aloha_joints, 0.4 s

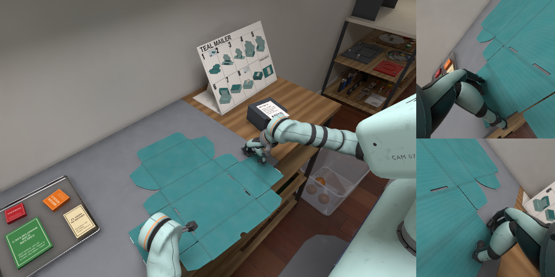R joints 33 50 -26 115 70 -103 77, 483 -244 852, -14 0 -99, 99 0 -14, 22, tips 13 16 90, 14 64 91, 5 36 63. L joints 26 25 -11 122 66 -131 76, 460 206 870, -13 0 -99, -99 0 13, 70, tips 13 11 103, 15 -89 104, 4 -54 94. Torso joints 235. Base. Camera 131 331 1575, 52 -51 -68, -70 -72 0
[0.458, 0.428, -0.197, 2.122, 1.148, -2.280, 1.322, 0.87, 0.013, 0.011, 0.103, 0.015, -0.089, 0.104, 0.004, -0.054, 0.094, 0.568, 0.867, -0.461, 2.003, 1.214, -1.802, 1.344, 0.27, 0.013, 0.016, 0.090, 0.014, 0.064, 0.091, 0.005, 0.036, 0.063, 0.235, 0.000, 0.000, 0.000]

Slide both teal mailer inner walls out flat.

[0.458, 0.428, -0.198, 2.122, 1.148, -2.282, 1.323, 0.75, 0.013, 0.010, 0.104, 0.014, -0.089, 0.104, 0.005, -0.036, 0.063, 0.568, 0.867, -0.461, 2.003, 1.214, -1.801, 1.344, 0.28, 0.013, 0.015, 0.090, 0.013, 0.064, 0.091, 0.005, 0.037, 0.062, 0.235, 0.000, 0.000, 0.000]
